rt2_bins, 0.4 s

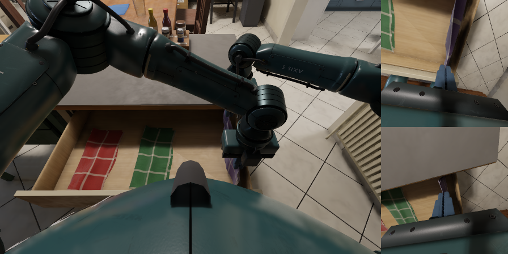R 493 -127 761, 0 0 -100, -1 -100 0, 2. L 310 -126 759, 0 0 -100, -1 -100 0, 2. Base. Head 0 52. Camera 104 0 1180, 62 0 -79, 0 -100 0

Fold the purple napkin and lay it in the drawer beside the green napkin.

0 128 128 128 128 128 128 248 128 127 128 128 128 128 248 128 128 128 128 128
